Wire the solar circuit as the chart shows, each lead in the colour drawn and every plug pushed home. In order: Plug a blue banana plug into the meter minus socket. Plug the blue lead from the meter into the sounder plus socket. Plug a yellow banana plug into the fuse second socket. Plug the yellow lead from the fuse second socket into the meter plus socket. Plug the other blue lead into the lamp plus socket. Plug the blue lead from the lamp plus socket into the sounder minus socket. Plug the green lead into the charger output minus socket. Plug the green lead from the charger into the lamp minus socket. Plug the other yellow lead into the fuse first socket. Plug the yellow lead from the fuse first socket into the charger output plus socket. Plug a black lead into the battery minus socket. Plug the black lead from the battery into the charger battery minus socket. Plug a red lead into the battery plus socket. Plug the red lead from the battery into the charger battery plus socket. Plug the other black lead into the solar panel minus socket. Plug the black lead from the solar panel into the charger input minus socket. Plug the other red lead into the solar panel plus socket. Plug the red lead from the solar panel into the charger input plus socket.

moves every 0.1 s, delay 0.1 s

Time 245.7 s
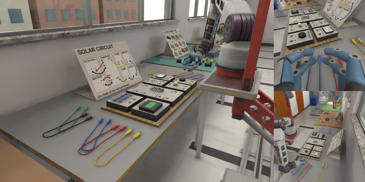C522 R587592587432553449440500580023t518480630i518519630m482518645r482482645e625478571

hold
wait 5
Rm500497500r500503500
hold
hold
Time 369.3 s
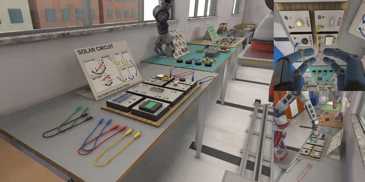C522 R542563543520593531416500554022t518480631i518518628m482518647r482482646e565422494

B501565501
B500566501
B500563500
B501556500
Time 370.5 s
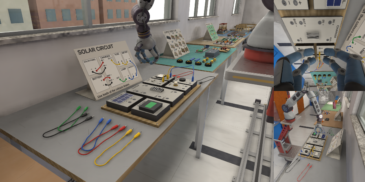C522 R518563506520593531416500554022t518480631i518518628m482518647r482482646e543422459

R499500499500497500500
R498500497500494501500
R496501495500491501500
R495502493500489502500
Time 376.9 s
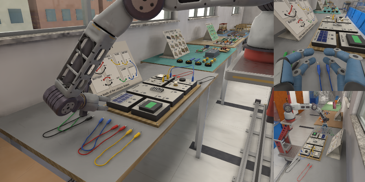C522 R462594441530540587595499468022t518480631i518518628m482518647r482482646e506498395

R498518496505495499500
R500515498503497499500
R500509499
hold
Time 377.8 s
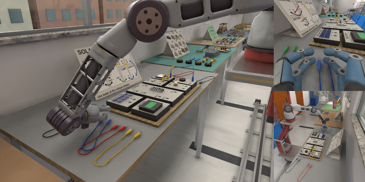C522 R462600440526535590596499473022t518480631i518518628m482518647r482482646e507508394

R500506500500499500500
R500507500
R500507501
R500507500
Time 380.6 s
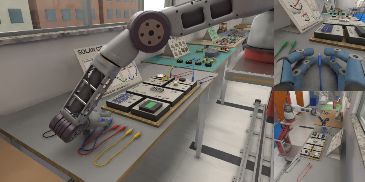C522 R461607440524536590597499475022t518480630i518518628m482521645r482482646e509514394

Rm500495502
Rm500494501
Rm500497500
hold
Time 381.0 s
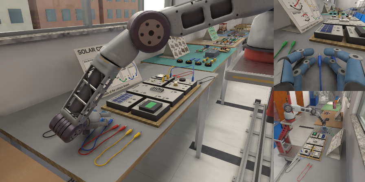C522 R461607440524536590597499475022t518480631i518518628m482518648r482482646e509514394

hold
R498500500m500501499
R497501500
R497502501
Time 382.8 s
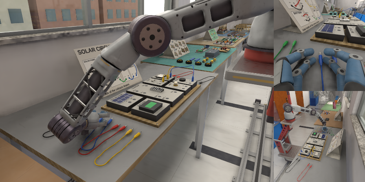C522 R460607441524535590597499475022t518480631i518518628m482516647r482483647e509517394

Rm500487495
Rm500492497
Rr500510496
Rm500492497
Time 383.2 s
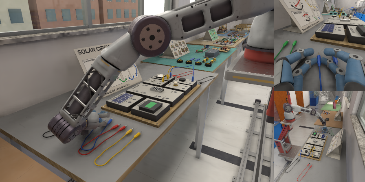C522 R460607441523535591597500475022t518480630i518518628m482510645r482487645e509517394

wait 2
Rr499510497
Rr499510497
Rr499509497
Rr499509497
Rr499509497
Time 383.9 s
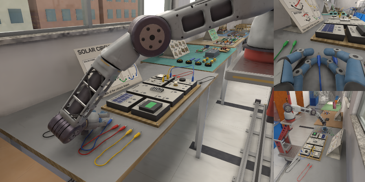C522 R460607441523535591597500475022t518480630i518518628m482510645r482487645e509517394

R501500500r499509497
R501496500499500500500r499509497
R501490500498500500500m500491497r499509497
R500483500498500500500r498510496
R499477499496501499500r498510496
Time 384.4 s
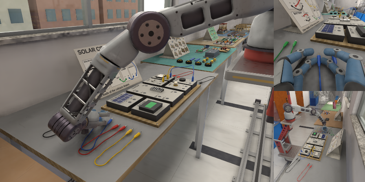C522 R460605441523537590597499475022t518480630i518518628m482510645r482487646e508510394

R499473499493501498500m501491496r498511495
R499469498491501498500m501491496r498511495
R501468498490501499500m501491496r498511495
R503468498489501500500
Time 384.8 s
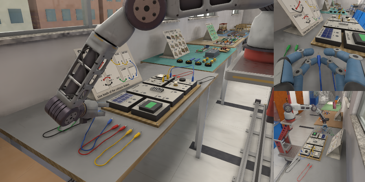C522 R460594440525545586597495475022t518480631i518518628m482510645r482487645e505492395

R504468499488501500500
R503467499488502501500
R502467499488502502500
R502466499488502503500
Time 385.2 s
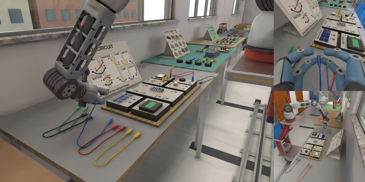C522 R461581439525558577596492475022t518480631i518518628m482510645r482487645e506470398

R502466498488501503500
R502465498488501504500
R503464498488502505500
R505463499487504506500
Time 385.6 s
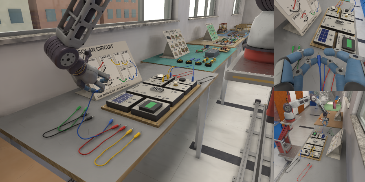C522 R462568438523571566596492475022t518480631i518518628m482510645r482487645e511450403

R507464501486505506500
R509465504486507505500
R511467504486509505500
R511468505486510505500
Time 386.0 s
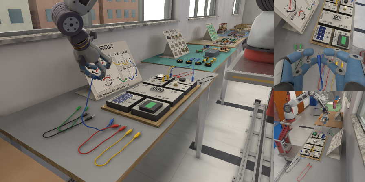C522 R465554438521584550595495469022t518480631i518518628m482510645r482487645e520432409

R511470505486510505500
R511471505487510505500
R511472504487510506500
R511471504487510506500
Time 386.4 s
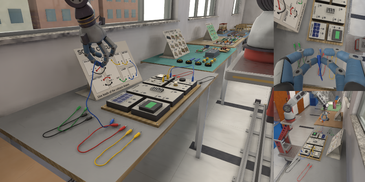C522 R470542439520593530590495457022t518480631i518518628m482510645r482487645e529419417

R512471504487510507500
R513470505487510507500
R513469505487510508500
R512470505488510509500
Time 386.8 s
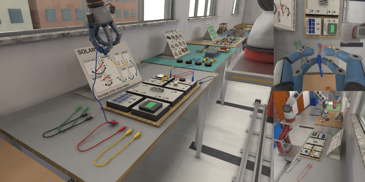C522 R475530441513599510584494446022t518480631i518518628m482510645r482487645e541408423

R513469504489510509500
R512472504490510508500
R510476504491509507500
R508481503493507506500
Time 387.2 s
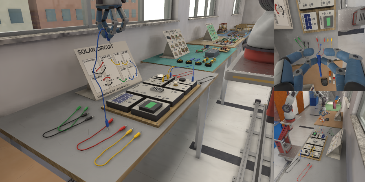C522 R479518442501600494576495435022t518480631i518518628m482510645r482487645e553399426

R507485502495504505500
R504490501497503503500
hold
hold
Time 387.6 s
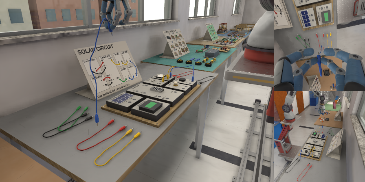C522 R481513442495599488572496431022t518480631i518518628m482510645r482487645e558396427

hold
hold
hold
hold
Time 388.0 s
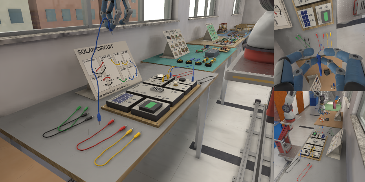C522 R481513442495599488572495431022t518480631i518518628m482510645r482487645e558396427

hold
hold
hold
hold
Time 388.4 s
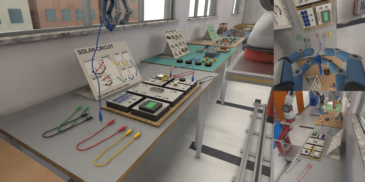C522 R481513442495599488572495431022t518480631i518518628m482510645r482487645e558396427

R500500500500500501500
hold
hold
hold
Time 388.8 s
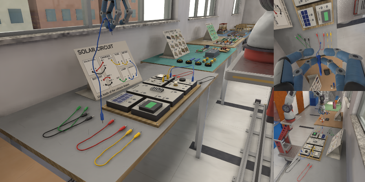C522 R481513442494599488572496431022t518480631i518518628m482510645r482487645e558396427

hold
hold
hold
hold
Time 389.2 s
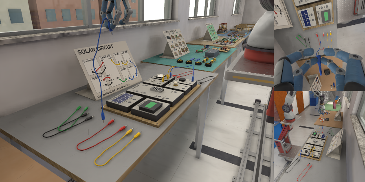C522 R481513442494599488572496431022t518480631i518518628m482510645r482487645e558396427

hold
hold
hold
hold
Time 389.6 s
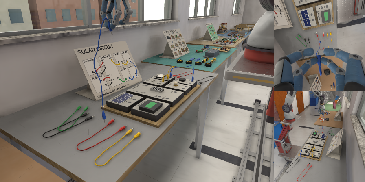C522 R481513442494599488572496431022t518480631i518518628m482510645r482487645e558396427

hold
hold
hold
hold
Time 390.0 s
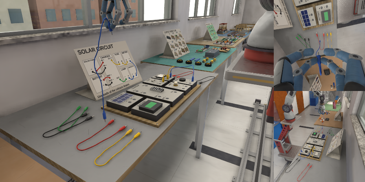C522 R481513442494599488572496431022t518480631i518518628m482510645r482487645e558396427

hold
hold
hold
hold
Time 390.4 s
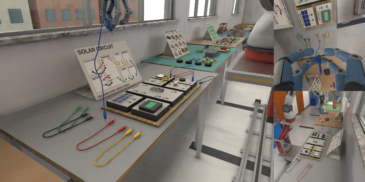C522 R481513442494599488572496431022t518480631i518518628m482510645r482487645e558396427

hold
hold
hold
hold
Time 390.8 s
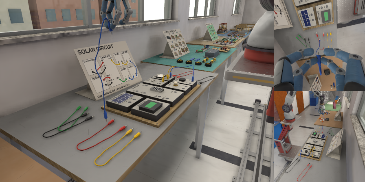C522 R481513442494599488572496431022t518480631i518518628m482510645r482487645e558396427

hold
hold
hold
hold
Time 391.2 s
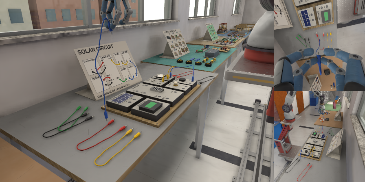C522 R481513442494599488572496431022t518480631i518518628m482510645r482487645e558396427

hold
hold
hold
hold
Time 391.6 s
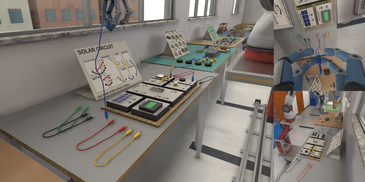C522 R481513442494599488572496431022t518480631i518518628m482510645r482487645e558396427

hold
hold
hold
hold
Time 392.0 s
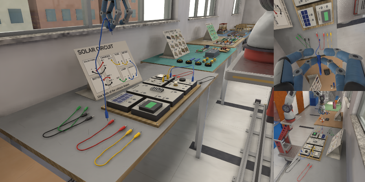C522 R481513442494599488572496431022t518480631i518518628m482510645r482487645e558396427

hold
hold
hold
hold
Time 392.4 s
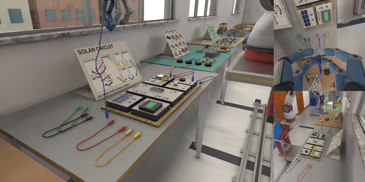C522 R481513442494599488572496431022t518480631i518518628m482510645r482487645e558396427

hold
hold
hold
hold
hold
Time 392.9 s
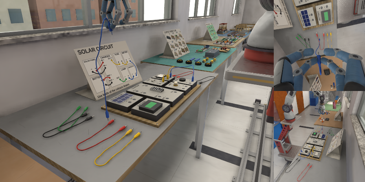C522 R481513442494599488572496431022t518480631i518518628m482510645r482487645e558396427

hold
hold
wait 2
R502499503500501500500
R504498507500502500500
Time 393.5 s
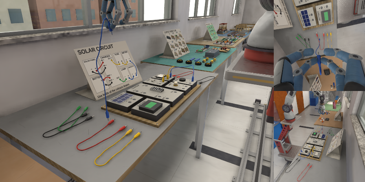C522 R481513443494599488572496431022t518480631i518518628m482510645r482487645e558396427

R506496511500504501500
R508495514501506502500
R510494518501508502500
R512493522501509502500
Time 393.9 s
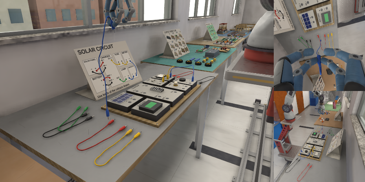C522 R484511448491599490566498425022t518480631i518518628m482510645r482487645e562394428

R513493524501509502500
R515493523501509503500
R515494522501510503500
R515494522501510502500
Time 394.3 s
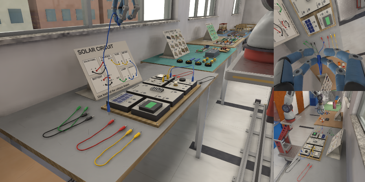C522 R489508458486599492556501417022t518480631i518518628m482510645r482487645e568392430

R516495521501510502500
R516497522501509502500
R517499522501509501500
R515502523500509500500
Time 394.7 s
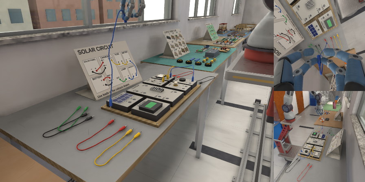C522 R496507467483598495544503410022t518480631i518518628m482510645r482487645e573390432

R515504523500508500500
R516505523500508500500
R516505522500508499500
R517505522500508499500
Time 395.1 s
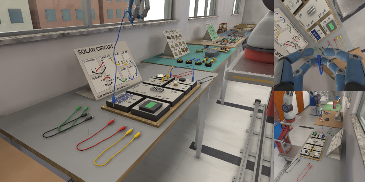C522 R502509476483598497533503406022t518480631i518518628m482510645r482488645e575390435

R517505522500508500500
R517504523500508500500
R516505523500508500500
R517506522500508500500
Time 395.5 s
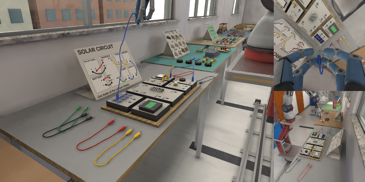C522 R509510486482598498523502403022t518480631i518518628m482510645r482488645e577391439

R517506522500509500500
R517505522500509500500
R516505522500508500500
R516505522501507500500
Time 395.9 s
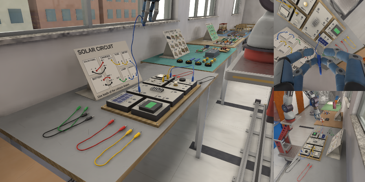C522 R515513495482598500511502401022t518480631i518518628m482510645r482488645e578391443

R516505523501508500500
R516505522500508500500
R516505522500508500500
R515506522501508500500
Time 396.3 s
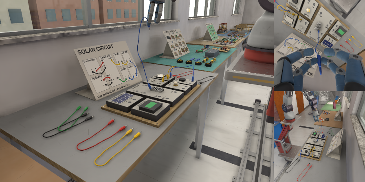C522 R522515504482598502500502400022t518480631i518518628m482510645r482488645e580393447

R515506522501508500500
R515507521501508501500
R516509520501511501500
R516513517501513501500
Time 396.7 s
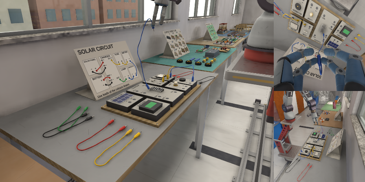C522 R528518513481598505487503401022t518480631i518518628m482510645r482488645e581394452

R516516514501515502500
R516519510501517502500
R516520507502518503500
R514521505502518503500
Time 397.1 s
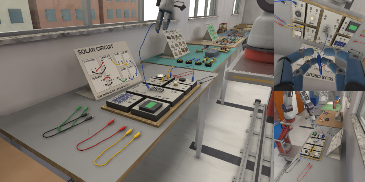C522 R534525518480597511465504406022t518480631i518518628m482510645r482488645e582396456

R515519505502518503500
R515519505502518502500
R515519505502518502500
R514520505502518503500
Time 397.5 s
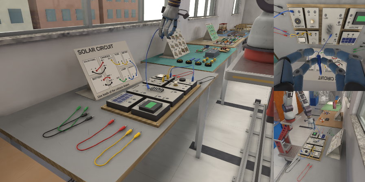C522 R540533520481596519443504418022t518480631i518518628m482510645r482488645e582397459

R514520507502518504500
R514521506502518503500
R514521506503518503500
R514522506503518503500
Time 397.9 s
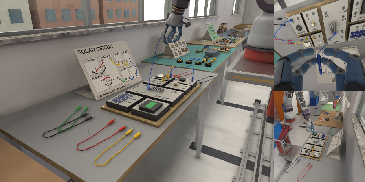C522 R546541523482595526424503435022t518480631i518518628m482510645r482488645e581401464

R515522507503518503500
R513522507503518503500
R514522506503517504500
R514522506503517504500
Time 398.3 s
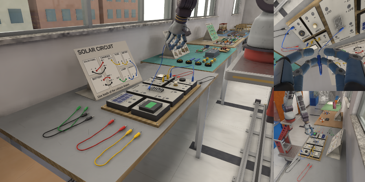C522 R551550526485593534410501457022t518480631i518518628m482510645r482488645e579406470

R515523503503515503500
R514523499502513502500
R514524496501511501500
R512524494500509501500
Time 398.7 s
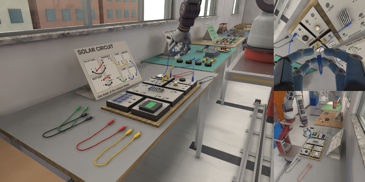C522 R557559526488591539403499474022t518480631i518518628m482510645r482488645e577412477

R512524492499508500500
R512523492499508500500
R513523492499508500500
R513524491499507501500
